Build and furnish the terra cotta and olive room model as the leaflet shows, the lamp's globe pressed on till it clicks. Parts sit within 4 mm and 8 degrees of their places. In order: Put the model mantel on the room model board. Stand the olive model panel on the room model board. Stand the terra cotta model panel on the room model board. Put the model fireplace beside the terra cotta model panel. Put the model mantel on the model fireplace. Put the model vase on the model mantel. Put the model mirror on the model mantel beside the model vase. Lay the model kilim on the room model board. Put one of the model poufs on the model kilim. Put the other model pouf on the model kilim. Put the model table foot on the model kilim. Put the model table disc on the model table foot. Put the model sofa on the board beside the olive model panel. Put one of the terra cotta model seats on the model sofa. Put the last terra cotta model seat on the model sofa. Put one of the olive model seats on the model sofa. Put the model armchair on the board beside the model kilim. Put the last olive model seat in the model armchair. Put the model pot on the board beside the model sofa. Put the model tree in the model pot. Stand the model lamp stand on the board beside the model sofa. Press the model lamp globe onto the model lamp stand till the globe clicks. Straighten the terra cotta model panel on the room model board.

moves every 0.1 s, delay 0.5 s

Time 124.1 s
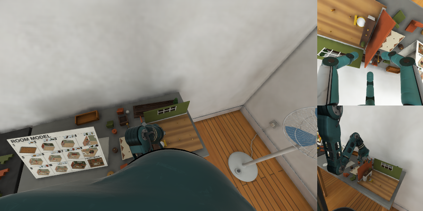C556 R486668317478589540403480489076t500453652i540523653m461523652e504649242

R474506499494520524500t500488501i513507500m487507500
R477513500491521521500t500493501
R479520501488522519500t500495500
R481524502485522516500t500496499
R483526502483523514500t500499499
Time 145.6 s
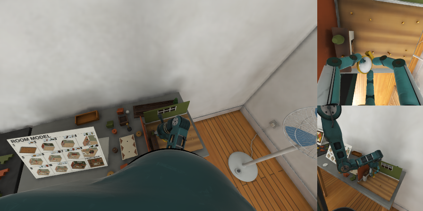C556 R511698324503600502597497478038t500467652i514508646m471516652e507648258

R492488496492513515500m516489494
R491489495492513515500
R490491495493512515500
R490494495494511514500
R494502496495510512500m516490494
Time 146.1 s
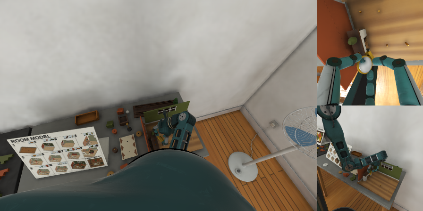C556 R505692322476596484587514453038t500467652i514508646m471517652e510647262

R497511498497509510500
R499517500498506506500
R500517501
R500510501
R500504500501500500500
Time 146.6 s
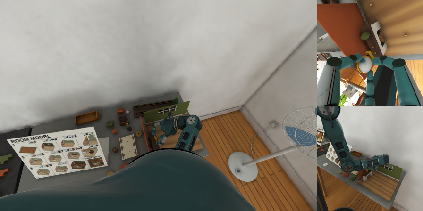C556 R499687320447583481568528432038t500467652i514508646m471517652e511647260

hold
R500500499500500500500
hold
R500502500499499500500
R500504500499498500500
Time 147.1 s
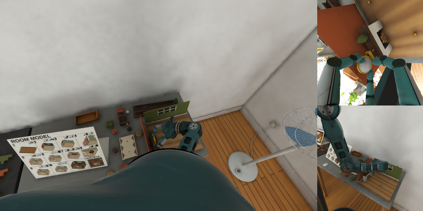C556 R498694320440578483561531427038t500467652i514508646m471517652e511647260

R500505500
R500504500
R500504500
R500504500m516489494
R500504501m516489494
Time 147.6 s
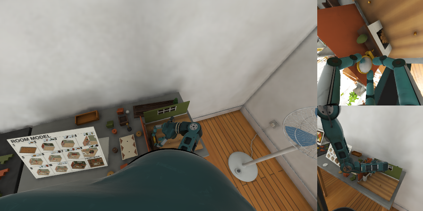C556 R498695320440578482561531427038t500467652i514508646m471517652e511647260

R500500500m516489494
Rm516489494
Rm516489494
R500500501m516489494
Rm516489494
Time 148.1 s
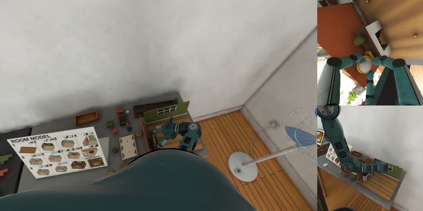C556 R498697319440578482562531428038t500467652i514508646m471517652e512647261

Rm516489494
Rm516489494
R501499500m516489494
R501498500m516489494
Rm516489494
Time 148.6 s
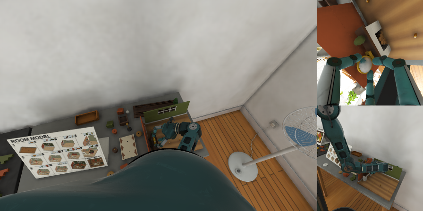C556 R498697320440578482562531428038t500467652i514508646m471517652e511647261

R501500500m516489494
R501501500m516489494
R501502500m515489494
R501503500m515489494
R500504500m515489494
R500505500m515489494
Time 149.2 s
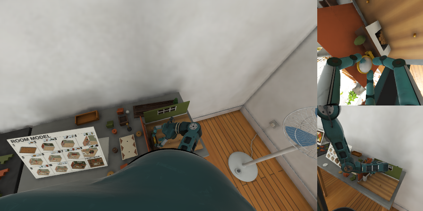C556 R499696319440578482562531428038t500467652i514508646m471516652e512647261

R500505500m515489494
R500504500m515489494
R500500500m516489494
Rm516489494
Rm515489494
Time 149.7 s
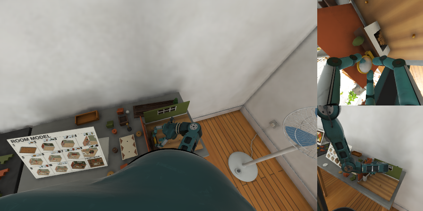C556 R499698319440578482562531427038t500467652i514508646m471516652e512647261

Rm515489494
Rm515489494
Rm515489494
Rt500512496m515490494
Rt500506498m507495498
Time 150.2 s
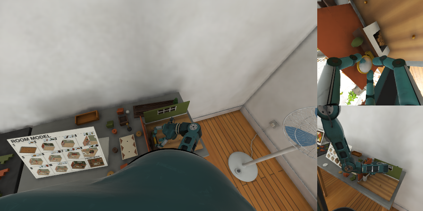C556 R499699320440578482562531428038t500467652i514508646m471517652e512647261

Rt500499500m500500501
Ri501501500m499500500
Rt500499500i502501500m499501500
Rt500499500i503502500m499501499
Rt500497500i503502501m498501500
Rt500492500i514508504m494504500
Ri516509505
Rt500497500i515509504m497502500
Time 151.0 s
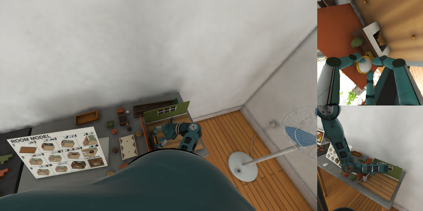C556 R499699320440578482562531428041t500465652i514508646m470517653e512647261

Ri509505502
Ri505503501
hold
hold
R505490501t500497500i504503500m497502500
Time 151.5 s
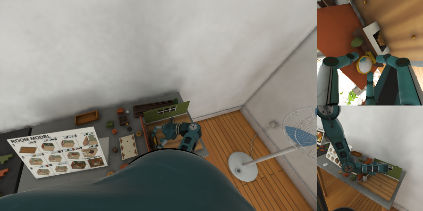C556 R499699320440578482562531428061t500457652i528516651m464521653e512647261

R509479502t500491500i509505500m492505500
R509473502503499497500t500486500i513508500m488507500
R506472502508496494500t500483500i516509500m485509500
R498473501513491491500t500483500i516509500m484509500
R489475500516486488500t500482500i516509500m484509500
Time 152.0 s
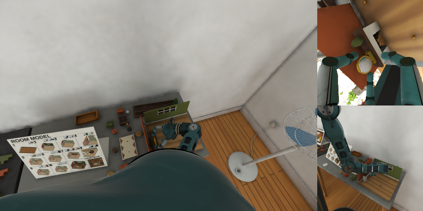C556 R500697320440578482562531427066t500458652i535520652m464521652e512647261

R481479499516480487500t500482500i516509500m484509500
R475483498515477487500t500482500i516509500m484509500
R471487497515475488500t500489500
R469489496514474489500t500495500
R467490496514473490500t500499500
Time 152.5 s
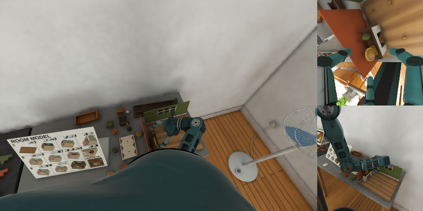C556 R501683321453588490574533442115t500434652i557533653m443533653e510648259

R465492496514473491500
R462494496515473493500
R461496496515473494500
R460499495515473494500
R461503495514472495500
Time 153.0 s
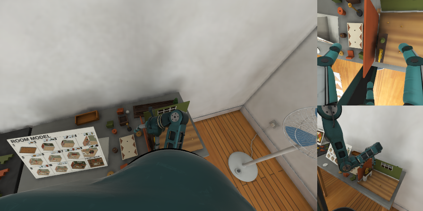C556 R486676319478598501597522492148t500416652i573542652m427542653e505648257

R463510496513471495500
R466517498511471494500
R470526501509471493500
R474535503506470493500
R478542502501471492500
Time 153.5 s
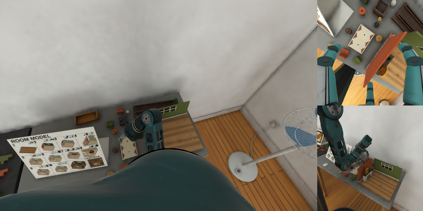C556 R465675318486597520589503546148t500416652i573542652m427542653e500648257

R482545501497473491500
R487543501491479490500
R490539501486486490500
R494534501485492491500
R499530501488496493500
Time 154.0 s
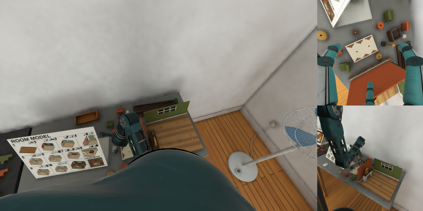C556 R449691318487596525549484585148t500416652i573542652m427542653e494647261

R501528500494498496500
R502525499
R501515499
hold
hold
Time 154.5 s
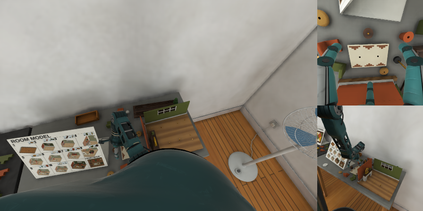C556 R445712318499600502525498597148t500416652i573542652m427542653e483640279

hold
R500510501499500500500
R500519501
R499520501
R499516500
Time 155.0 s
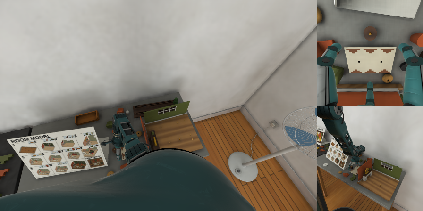C556 R445719318500600501524499597148t500416652i573542652m427542653e481638282

R500509500500500501500
hold
hold
hold
Rt500503500i498499500m502499500
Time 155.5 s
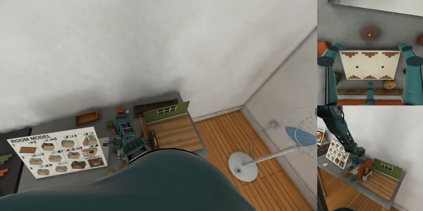C556 R445727318501600500524500597148t500416652i573542652m427542653e477633288

R500501500t500509500i493496500m507496500
Rt500512500i490494500m510494499
R500499500t500510500i490494500m509495499
R500499500t500506500i496498500m498501500
R500501499t500493500i499500500m498501501
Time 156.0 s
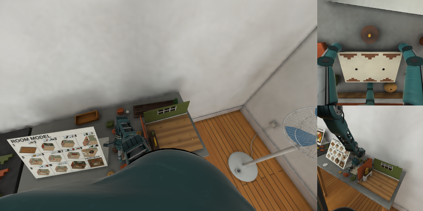C556 R445727318500600500524501597148t500417653i572542653m428542653e477633289

R499500500t500498501i496498501m508495502
Rt500503502i490494502m516491503
R500500500t500511502i485491502m519489502
R500500500
R500493500502500501500
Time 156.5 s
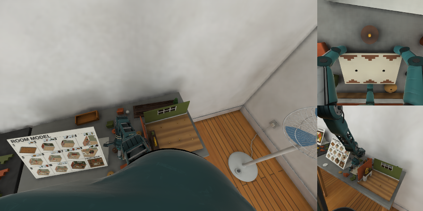C556 R445728318500600500524501597133t500427653i563536653m431540652e477633289

R500486500505500503500
R502484498509501505500
R502484498513502507500
R503476498514504508500
R503464498513507508500
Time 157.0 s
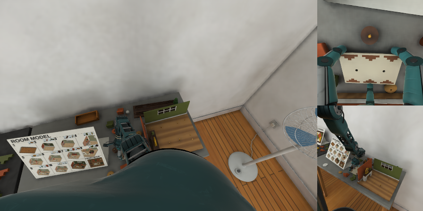C556 R445726318499600501524500597126t500429654i557533654m433538652e478635286

R504453499511510507500
R507445500508513507500
R512442501506517507500
R518443502505519506500
R526447503503521506500
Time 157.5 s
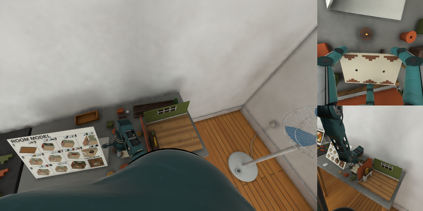C556 R445713318488597522531482593125t500429654i556532654m433538652e491646265

R537454505502524506500
R546463508501527505500
R553474511500529505500
R557485513499529504500
R559494514498528503500
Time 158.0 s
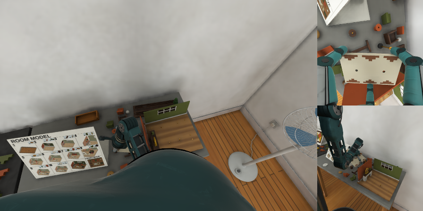C556 R453683319486592538561478576125t500429654i556532654m433539652e498648255

R559503514497527502500
R558513514495526502500
R556521513494525503500
R553529512493523503500
R547536510492520503500
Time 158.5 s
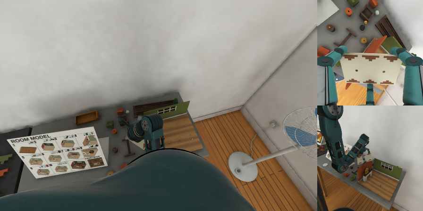C556 R482670325498591541592486536125t500429654i556532654m433539652e502649251

R540541508491517504500
R532543506490513504500
R525543505489510504500
R519541503488508504500
R514539501488506505500
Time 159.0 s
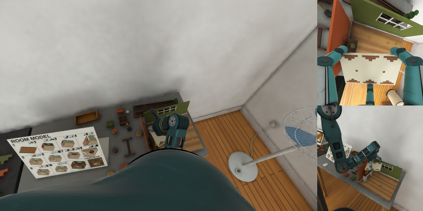C556 R511683330508596528600494494125t500429654i556532654m433539652e505649254

R509535500490503504500
R504530500494501502500
R502521500497501501500
R500510499
R500502500
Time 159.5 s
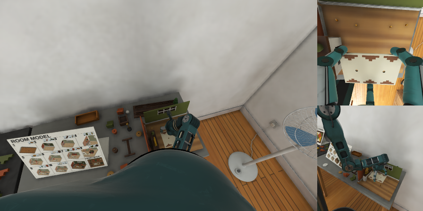C556 R524706332502600506597500477125t500429654i556532654m433539652e512646264

hold
hold
R500500501500499500500
R500503502501498502500
R500504502501498503500
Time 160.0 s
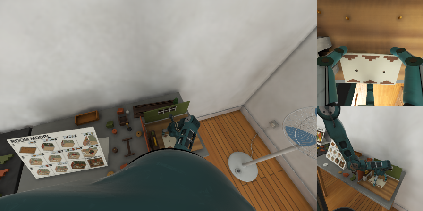C556 R525715331499600500597501475125t500429654i556532654m433539652e514645269

R500505501500498502500
R500505500500499501500
R500504500
R500503500
R500504501
R500505501
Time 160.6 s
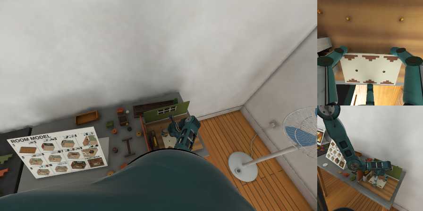C556 R525717332497600501597503478125t500429654i556532654m433539652e515644271

R500505500
R500505500
R501505500
R501505500
R500505501
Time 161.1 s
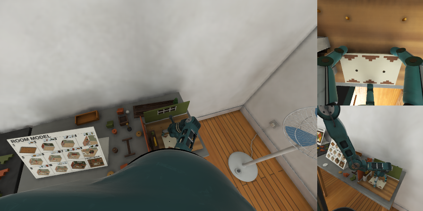C556 R525719332496600501598504478124t500430654i555532654m433539652e516644272

R499505501
R499504501
R500500500
hold
hold
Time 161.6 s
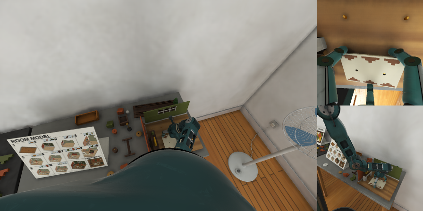C556 R525722332496600501597504478121t500429654i551529654m433539652e516644272

hold
hold
hold
R499501501
R499503501
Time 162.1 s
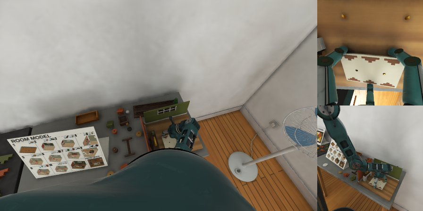C556 R525722332496600501597504478121t500430654i551529654m433539652e516644272

R500505501
R500500500
hold
hold
R500500501
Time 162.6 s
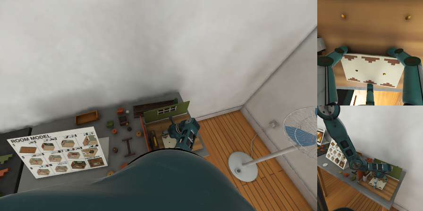C556 R525722332496600501597504478121t500430654i551529654m433539652e516644273

hold
hold
R500501501
R500503501
R499505501
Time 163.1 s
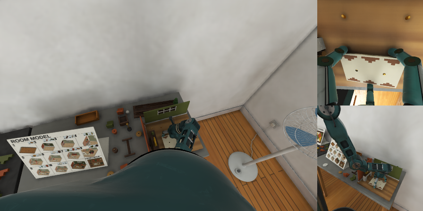C556 R525722332496600501597504478121t500430654i551529654m433539652e516644272

R499507501499500501500
R500509501
R500501501499500500500
Ri498499501
R500501502
hold
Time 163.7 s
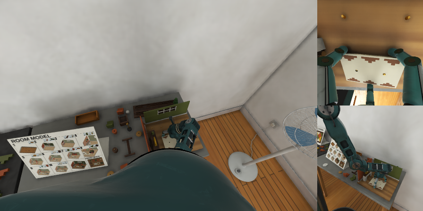C556 R525723333496600501597504478121t500430654i551529654m433539652e517643274

hold
hold
R500496501499499501500
R500490500m518490503
R500487501
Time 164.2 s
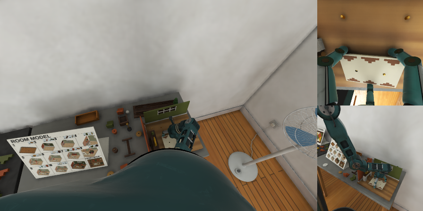C556 R525722332497600501597503478120t500430654i550529654m433539651e516644272

R499488500
R499493499
hold
hold
hold
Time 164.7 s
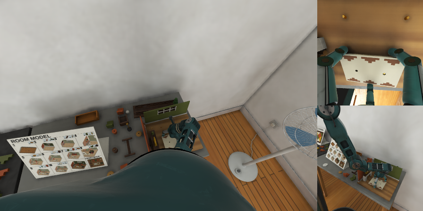C556 R525720332496600501598504478121t500430654i551529654m433539651e516644271

R501501501498501502500
R502503502494501505500
R503504503492501507500
R502504503494501506500
R501505502
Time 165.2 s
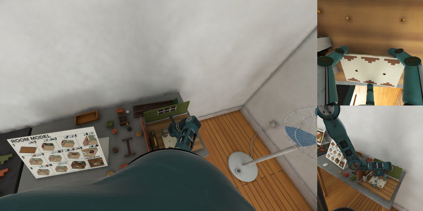C556 R525717332496600500598504478121t500430654i551529654m433539651e516644271

R500505500
R499504499
R499505499
R500500500
hold
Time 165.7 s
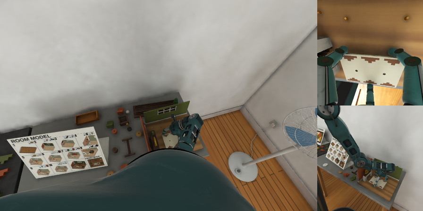C556 R525719333487599491597511476121t500430654i551529654m433539651e521639280

hold
R500500500
hold
hold
R500495500
